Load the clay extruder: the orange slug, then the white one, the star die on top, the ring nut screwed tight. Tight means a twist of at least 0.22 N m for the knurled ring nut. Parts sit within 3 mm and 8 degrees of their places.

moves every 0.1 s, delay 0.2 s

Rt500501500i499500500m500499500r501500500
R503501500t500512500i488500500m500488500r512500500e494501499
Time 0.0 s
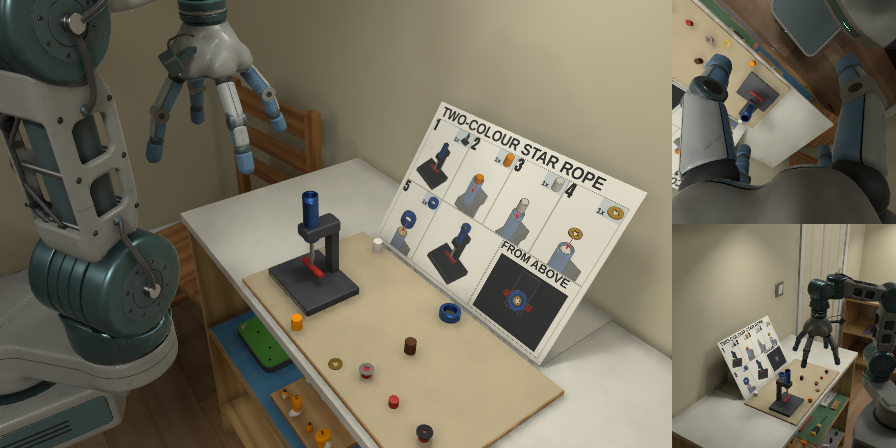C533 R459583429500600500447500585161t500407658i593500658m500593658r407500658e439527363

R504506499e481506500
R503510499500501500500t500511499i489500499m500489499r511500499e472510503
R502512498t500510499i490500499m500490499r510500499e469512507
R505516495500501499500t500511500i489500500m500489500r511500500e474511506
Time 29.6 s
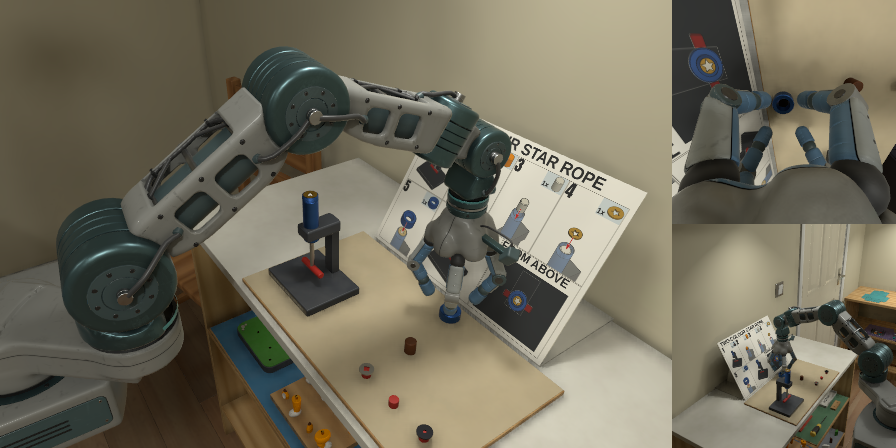C533 R548649423499600500403499525055t500463657i537500657m500538657r462500657e489555393

Rr498500501
hold
hold
hold
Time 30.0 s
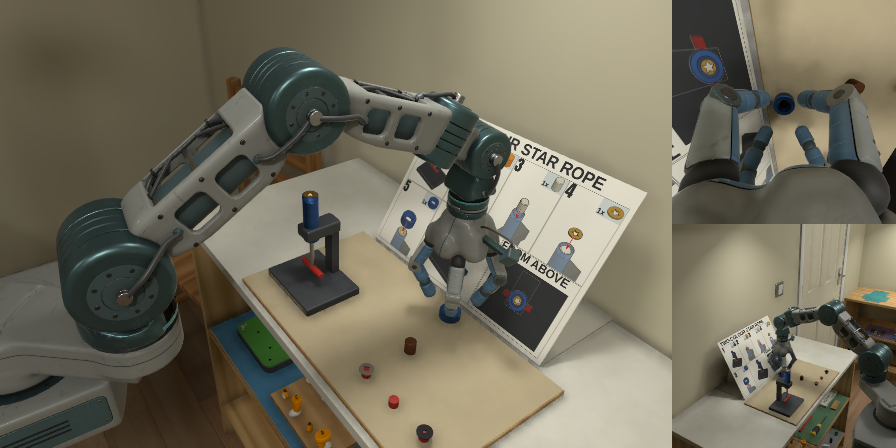C533 R548649423500600500403500525056t500462658i537500658m500537658r463500658e489556393

R499506500t500503499i496500499m500496499r504500499
R499512500t500511497i484500495m500484495r516500495
R499517500t500504498i494500498m500494498r506500498
R499519500t500511496i483500494m500483494r517500494
R499515500t500501500i499500500m500499500r501500500
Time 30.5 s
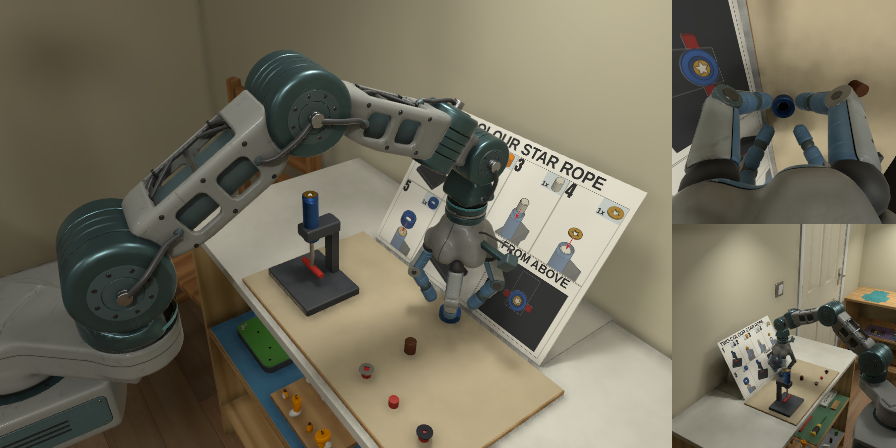C533 R548652423500600500403500525042t500469656i529500655m500530656r470500655e489556393

R500509500t500507499i490500497m500490497r510500497
R500504500t500494503i511500504m500510504r489500504
Ri513500505m500511504r487500505
Rt500492503i515500506m500513505r485500506
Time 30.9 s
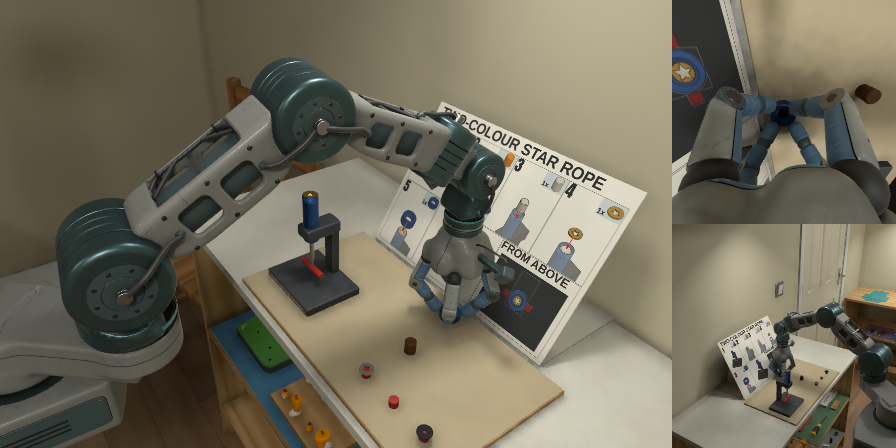C533 R548657423500600500403500525030t500474655i522500653m500522653r478500653e491559394

Rt500497501i507500502m500506502r493500502
Ri501500500m500501500r499500500
Rt500501500i497500499r502500499
Rt500505500i493500500m500494500r507500500
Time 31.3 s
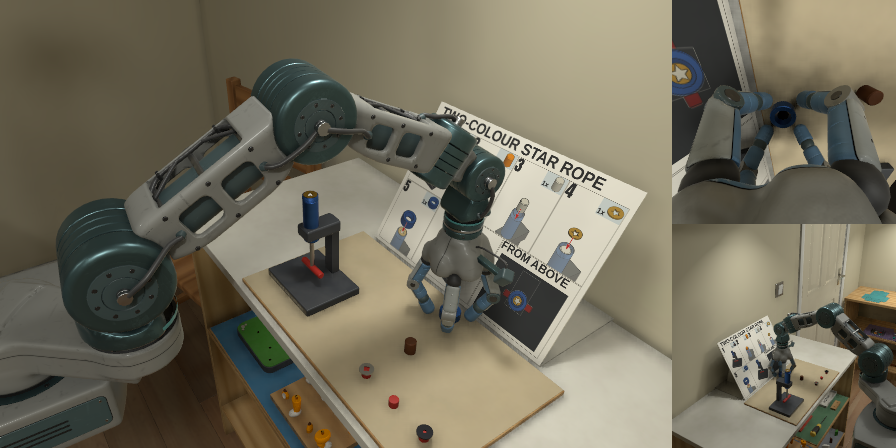C533 R548658423500600500403500525049t500466658i536500658m500534658r464500658e491559394

Rt500505500i494500500m500495500r506500500
Rt500506500i494500500m500495500r506500500
Rt500505500i494500500m500495500r506500500
Rt500505500i494500500m500495500r506500500
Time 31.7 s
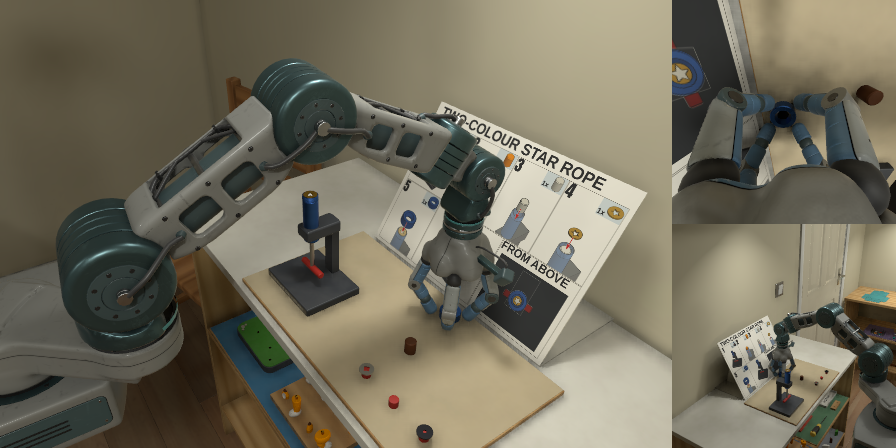C533 R548658423500600500403500525040t500471658i530500658m500529658r470500658e491559394

Rt500506500i494500500m500495500r506500500
Rt500501499i498500499m500499499r502500499
Rt500506497i490500496m500491496r510500496
Rt500512494i482500491m500482491r518500491
Rt500516492i476500487m500476488r524500487
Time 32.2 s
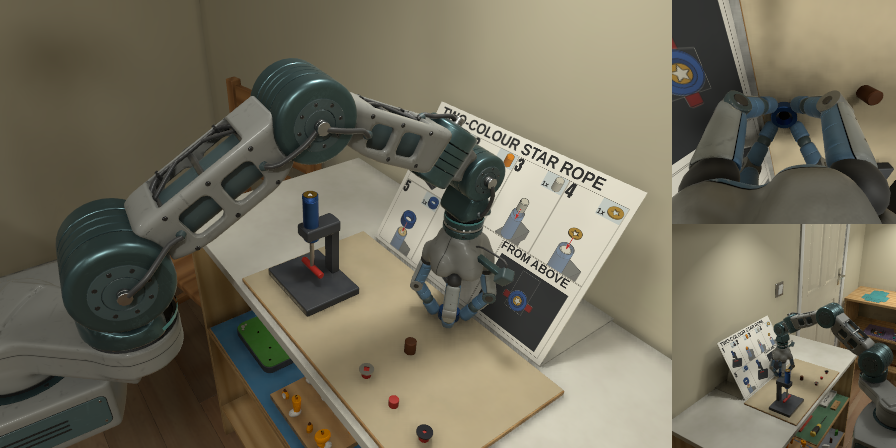C533 R548658423500600500403500525032t500475658i525500659m500526658r474500659e491559394

Rt500515493i477500488m500477489r523500488
hold
Rt500514494
hold
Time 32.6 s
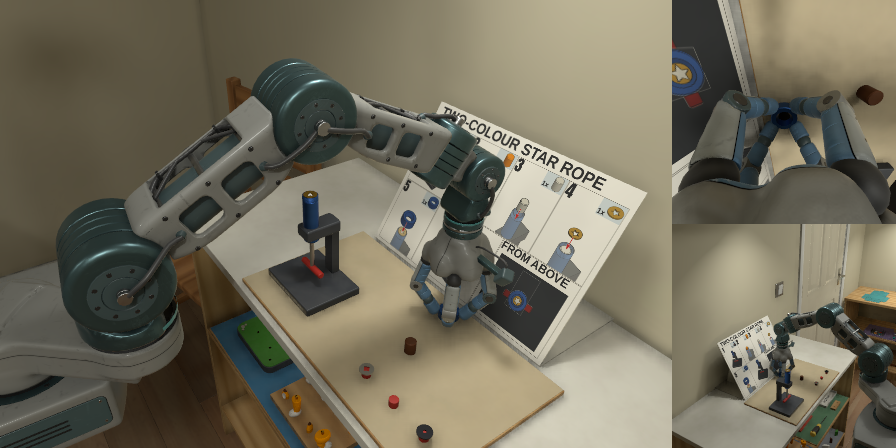C533 R548658423500600500403500525029t500477657i524500657m500525657r476500657e491559394

hold
R499491501
R497481502
R490469505500498500500
R481463508500497500500
R472460510500494500500e475474493
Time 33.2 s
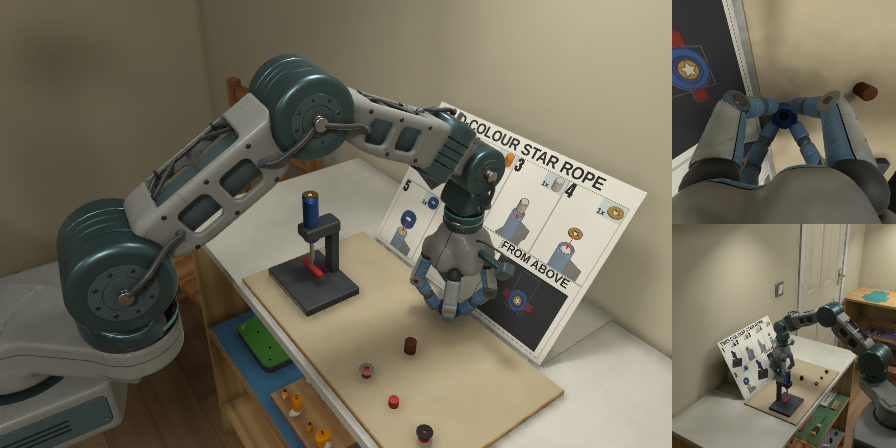C533 R547654424500600500403500525029t500477657i524500657m500524657r476500657e490557394

R466462512500492500500
R463463512500490501500
R462463514500488501500
R462461513500487501500
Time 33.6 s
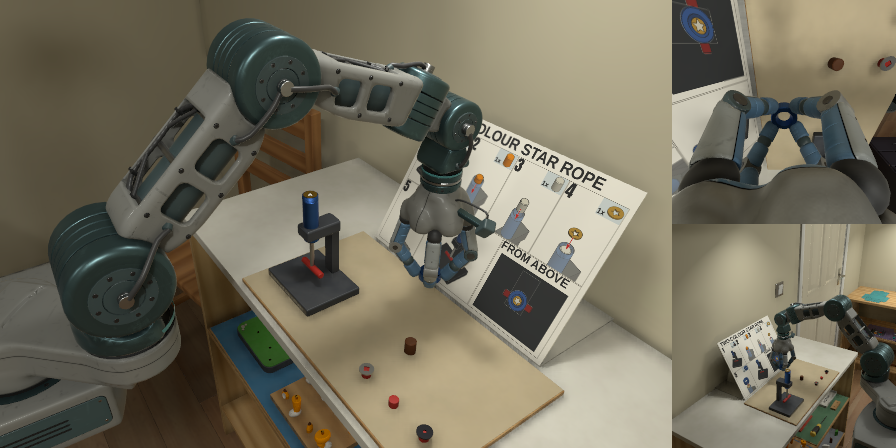C533 R537638427501600500401501517029t500477657i524500657m500524657r476500657e480546391

R462461512500486501500
R462462513499485501500
R462464515499485501500
R460468515500486501500
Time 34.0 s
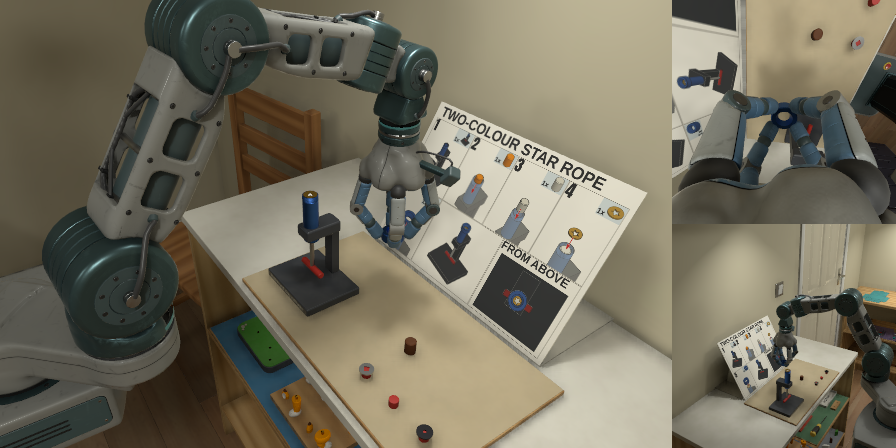C533 R521622433501600501400501499029t500476657i524500657m500524657r476500657e467536388

R459472515500487501500
R457482515500489501500
R458492516499491501500
R468501512499493501500
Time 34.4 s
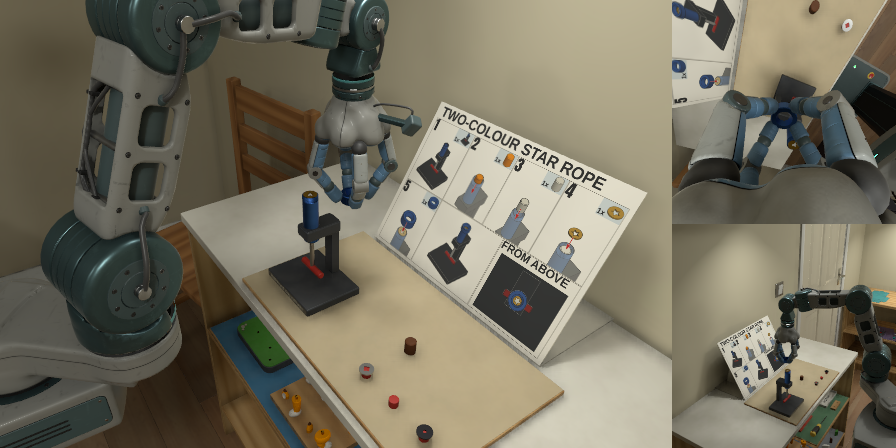C533 R504608438501600501402501479029t500476657i524500657m500524657r476500657e456531385

R479505508500495501500
R490505503
hold
R500500500500500500500
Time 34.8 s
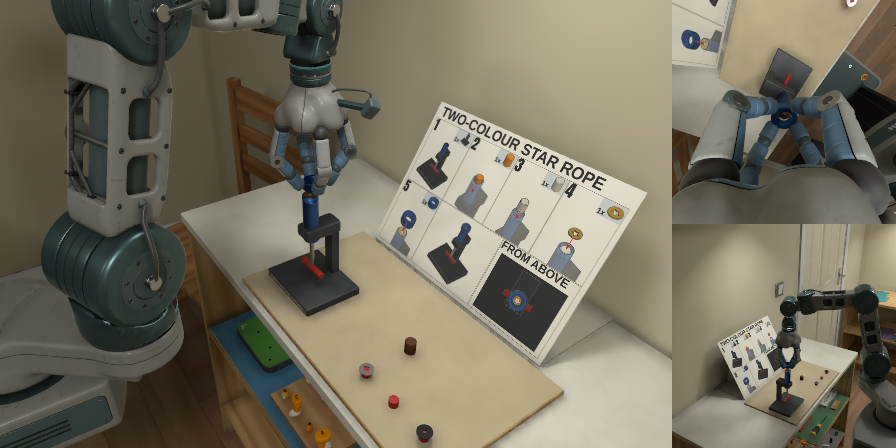C533 R490607443500600500405500469029t500476657i524500657m500524657r476500657e451529384

hold
hold
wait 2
R500505500
R499510500
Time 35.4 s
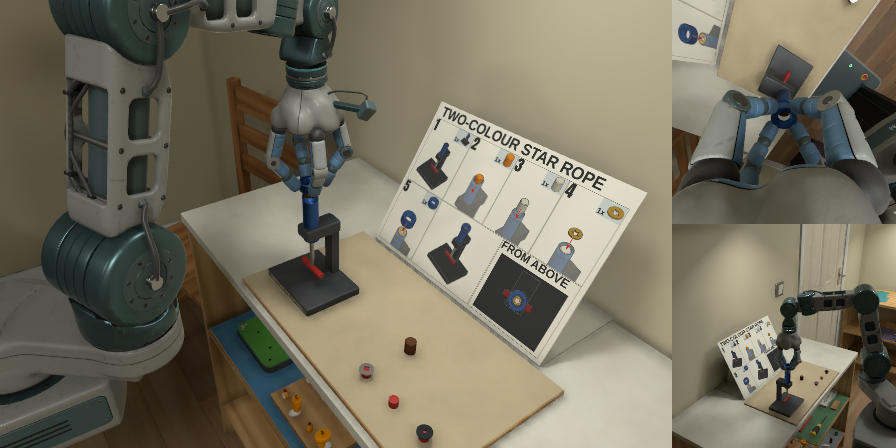C533 R489608444500600500405500468029t500476657i524500657m500524657r476500657e450529384

R499510500
R500506501500501500500
R500503500500506500500
R499502500500514500500
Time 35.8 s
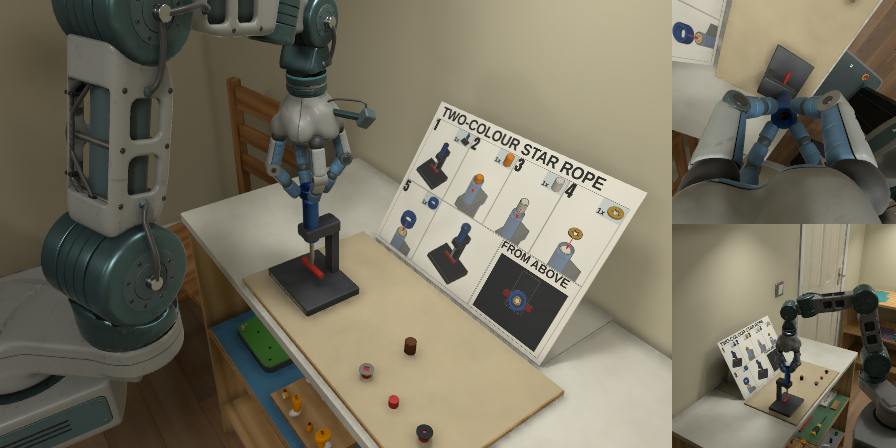C533 R489611444500600500405500468029t500476657i524500657m500524657r476500657e451529384

R499502500500530500500
R500502500500546500500
R500502500500554500500
R500502500500556500500
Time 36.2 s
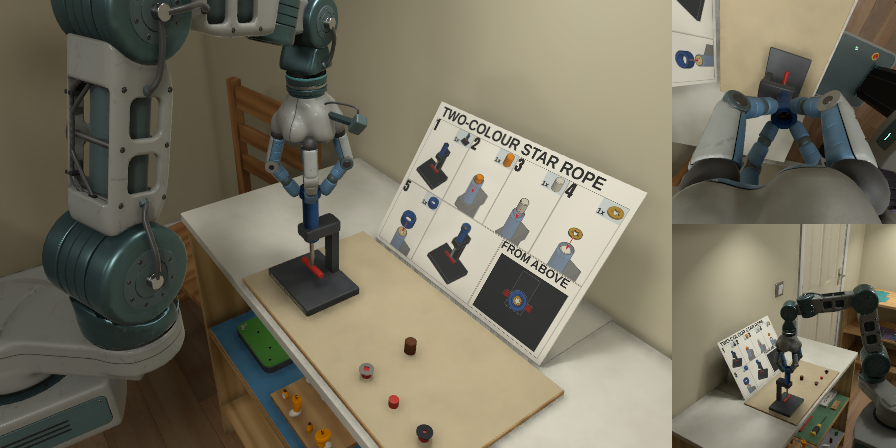C533 R489611444500600501400500499029t500476657i524500657m500524657r476500657e451529385

R500502500500556500500
R500502500500556501500e501501501
R500502500500556501500
R500502501500556500500
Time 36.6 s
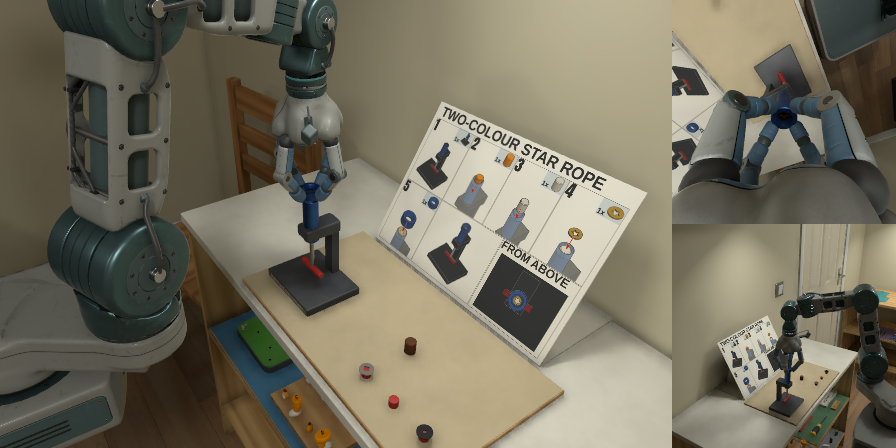C533 R489611443501600501430500571029t500476657i524500657m500524657r476500657e450528385

R500502501499556500500
R501502501500556500500
R501502501500556500500
R501502500500556500500
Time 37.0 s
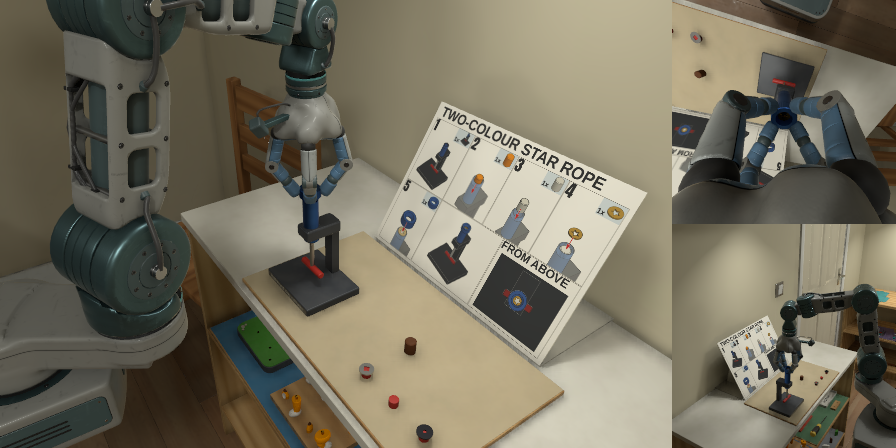C533 R489611443501600500503500600029t500476657i524500657m500524657r476500657e449528386

R501502500500555501500
R501502500500556500500
R501502500500556500500e499500502
R500502500500556500500
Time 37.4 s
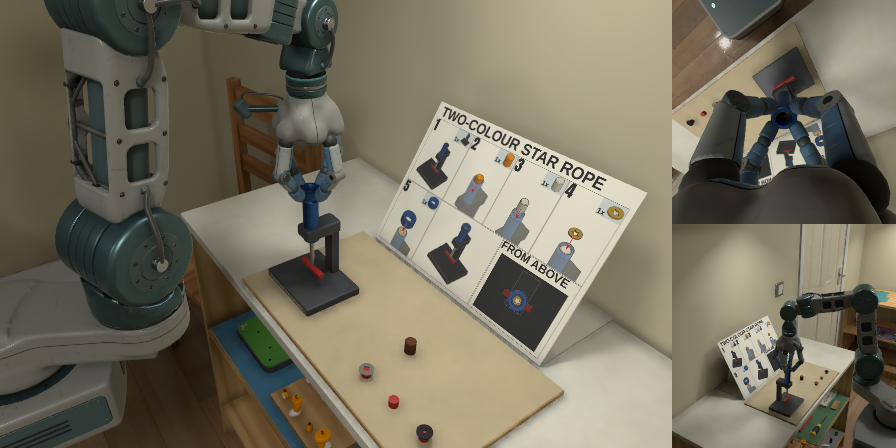C533 R489611443500600500574500567029t500476657i524500657m500524657r476500657e448528387

R501502500500556500500
R501502500500556500500
R501501500500556500500
R501501500500556500500
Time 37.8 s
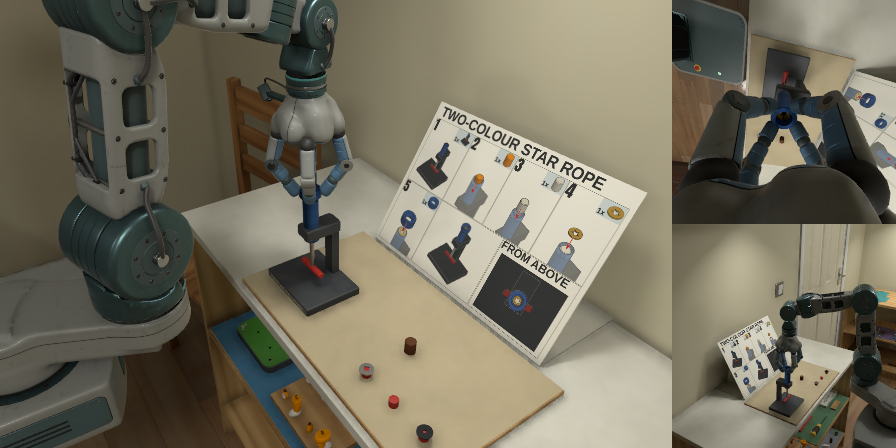C533 R489611443500600500600500493029t500476657i524500657m500524657r476500657e447528388

R500502500500556500500
R500502500500556500500e497499502
R500502500500556500500
R500502500500555500500
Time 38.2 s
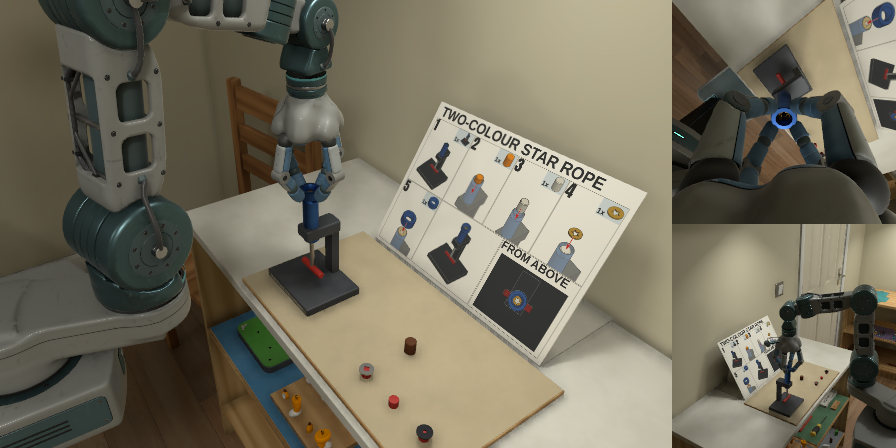C533 R489611444500600500564500423029t500476657i524500657m500524657r476500657e444527390

R500502500500555500500
R500501500500552500500
R500501500500534500500
hold
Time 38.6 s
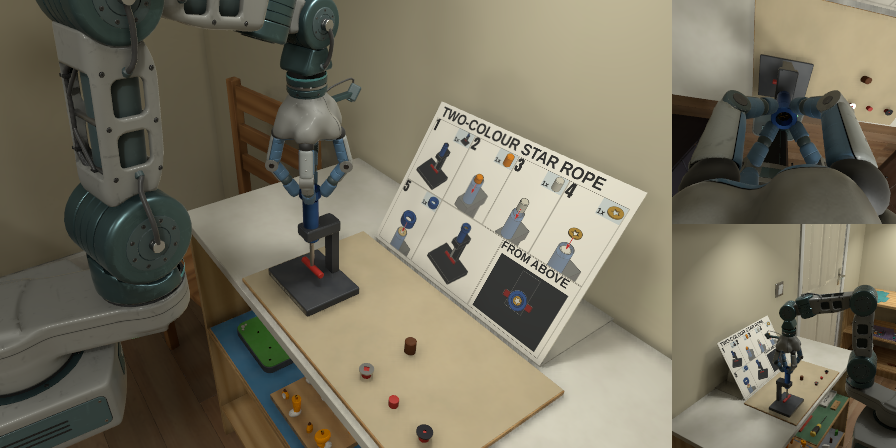C533 R489611444500600500489500401029t500476657i524500657m500524657r476500657e443527392

R500501500500502500500
hold
Rt500510496i483500492m500483492r518500492
R500502500t500503499i494500498m500494498r506500498
R500502500500498500500t500499500i501500500m500501500r499500500
R500502500500492500500t500497500i503500500m500503500r497500500
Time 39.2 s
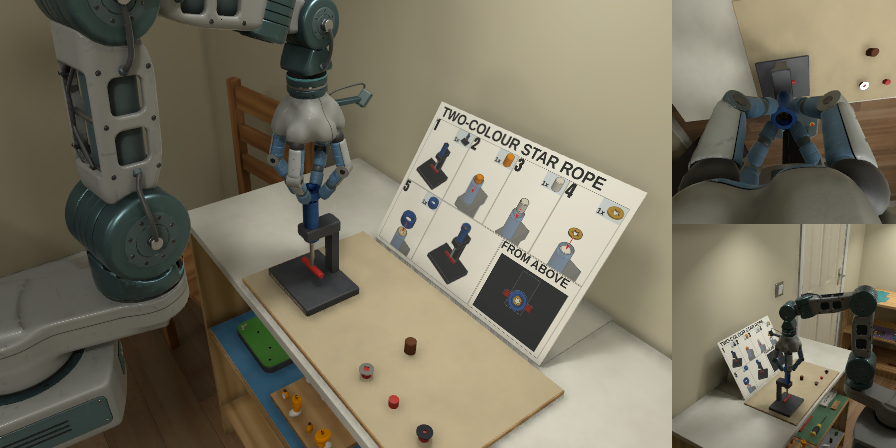C533 R489611444500600500469500405030t500476657i524500657m500524657r476500657e441527393

R500502500500483500500t500496500i505500500m500505500r495500500
R500501500500466500500
R500500500500452500500m500502500
R500500500500445500500t500498500i502500500m500501500
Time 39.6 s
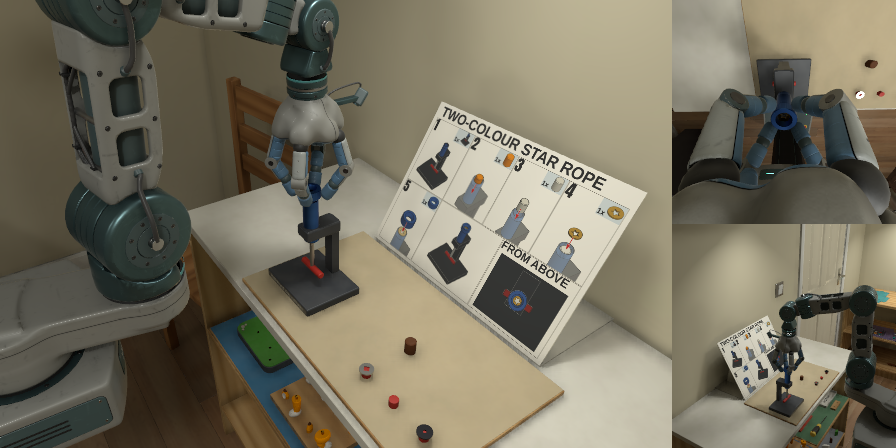C533 R489612444500600500487500401037t500472657i528500658m500528657r472500658e442527393

R500500500500443500500
R500500500500443500500e508501493
R500500500500443500500m500501500
R501499500500444500500
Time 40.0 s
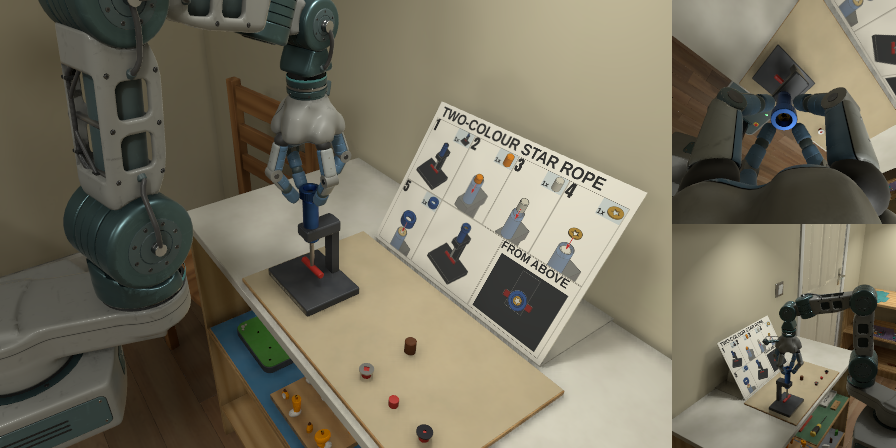C533 R489612444500600500562500421041t500470657i530500658m500530657r470500658e444527391

R500500500500444500500
R500500500500443500500
R500500499500443500500
R500500500500443501500
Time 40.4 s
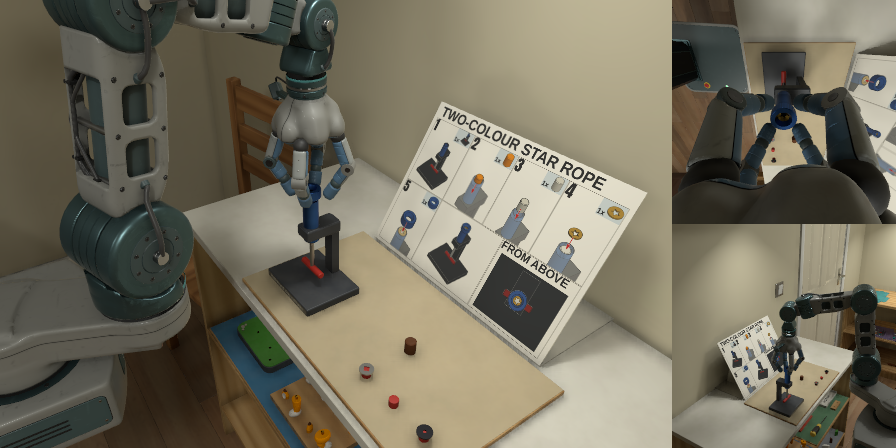C533 R489612443500600499600500492042t500470657i530500658m500531657r470500658e446527389

R500501500500444501500
R500500500500444500500
R500499500500444500500
R500500500500443500500
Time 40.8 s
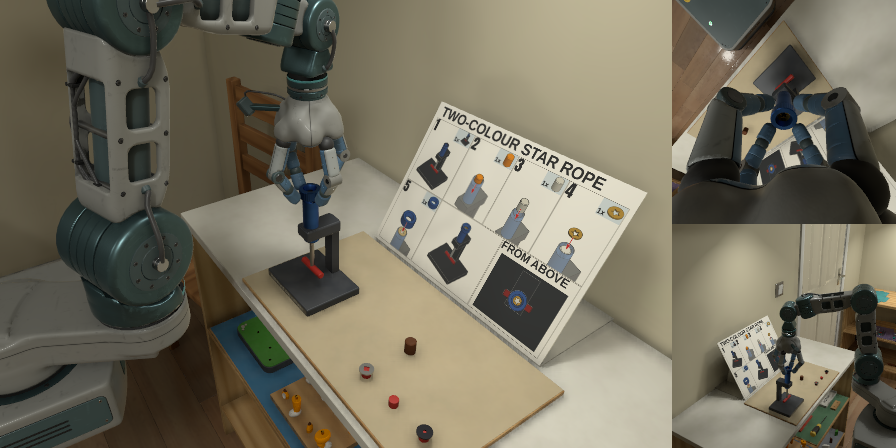C533 R489612443500600500573500568042t500470657i530500658m500531657r470500658e448528387

R500501500500443500500
R500500500500444500500
R500499500500444500500
R501499500500443500500
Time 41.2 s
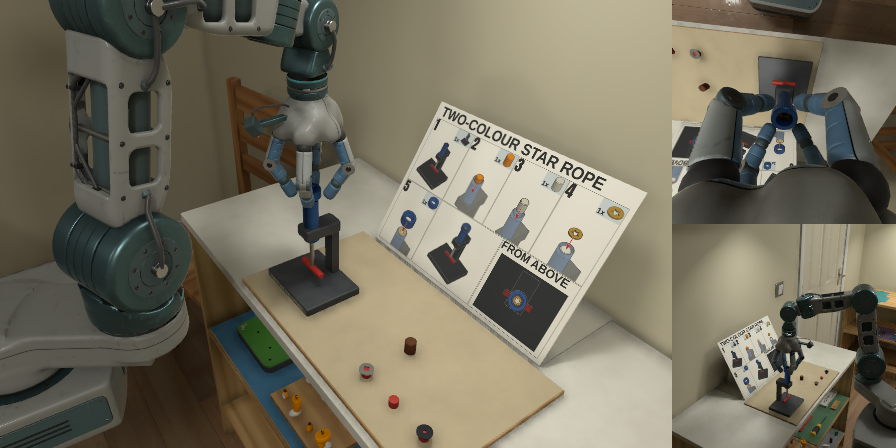C533 R489612443500600500499500600042t500470657i530500658m500531657r470500658e449528386

R500499500500443500500
R500500500500444500500
R500500500500444500500
R500500500500443500500
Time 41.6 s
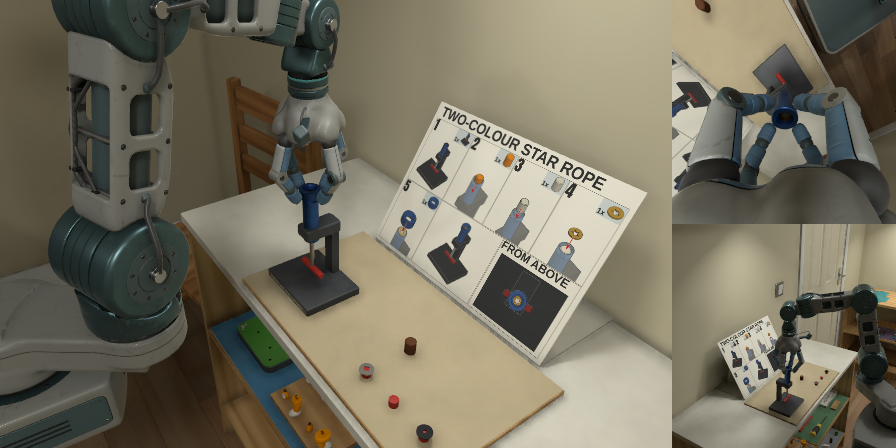C533 R489612444500600500425500566042t500470657i530500658m500531657r470500658e450529386

R500500500501443500500
R500500500501443500500
R500500500500447499500
R500500500500467499500
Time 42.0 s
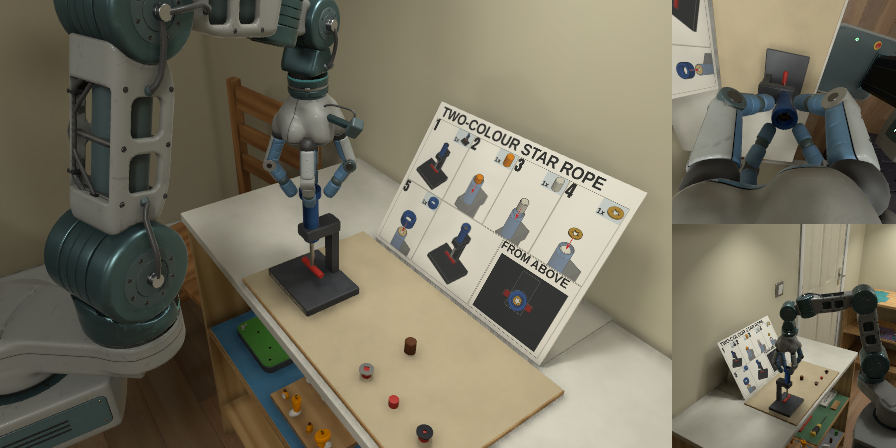C533 R489612444499600500401499490042t500470657i530500658m500531657r470500658e451529385

R500500500500488500500
hold
R500500500
Rt500505500i495500500m500495500r506500500
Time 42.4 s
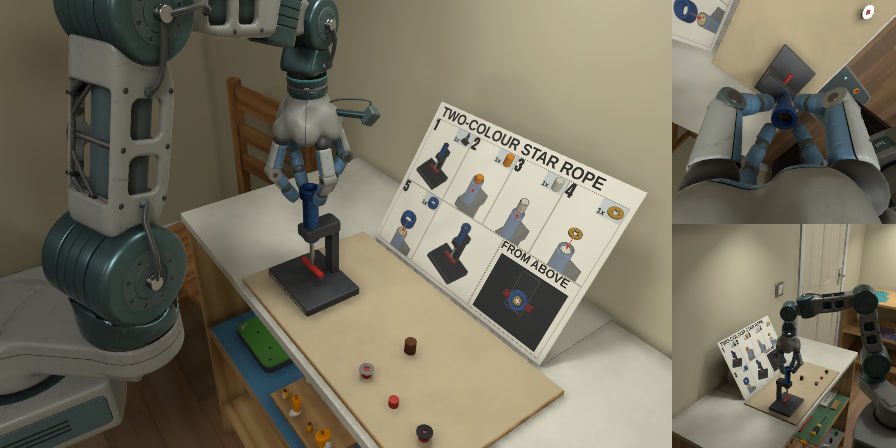C533 R489612444500600500413500451042t500470657i530500658m500531657r470500658e451529385

hold
R500500500500501500500i495500500
R500500500500503500500t500505500i495500500m500495500r501500500
R500501500500508500500t500503499i495500498m500495498r506500498
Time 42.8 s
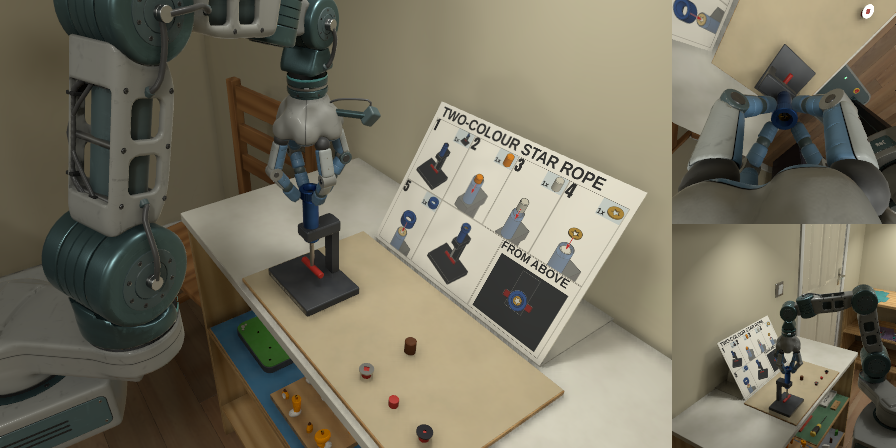C533 R489612444500600500412500452035t500474657i527500658m500527657r474500658e451529385

R500501500500525500500t500508496i487500493m500487494r515500493
R499501500500543500500t500512494i480500490m500480490r522500489e501501499
R500500500500552500500t500514493i478500489m500478489r524500488
R500500500500553500500
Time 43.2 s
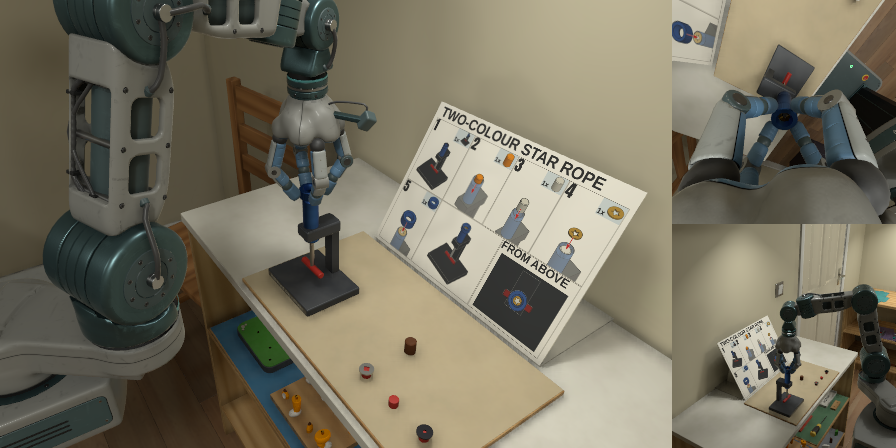C533 R489612444500600500403500476031t500476657i525500657m500526657r475500657e451529385

R500500500500554500500t500513494
R500500500500554500500r522500489
R500500500500554500500
R500499501500553500500
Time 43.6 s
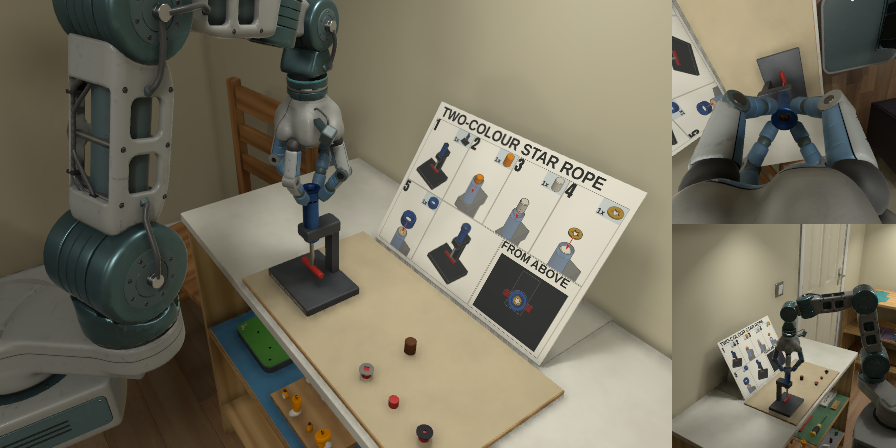C533 R489612444500600500414500551030t500476656i524500657m500525657r476500657e451529385

R500499501500553500500
R500499501500553500500
R500499501500554500500
R500500501500554500500
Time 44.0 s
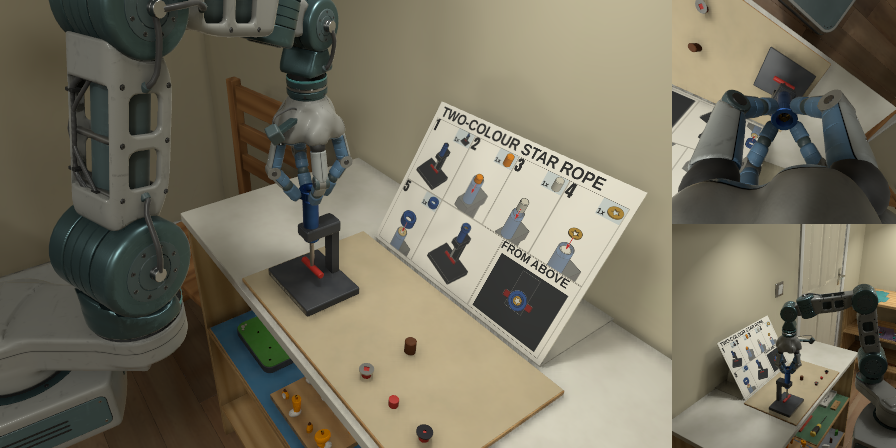C533 R489612443500600500475500597030t500476656i524500657m500525657r476500657e450529386

R500500501500554500500
R500499501500553500500e500500501
R500499501500553500500
R501500501500553500500
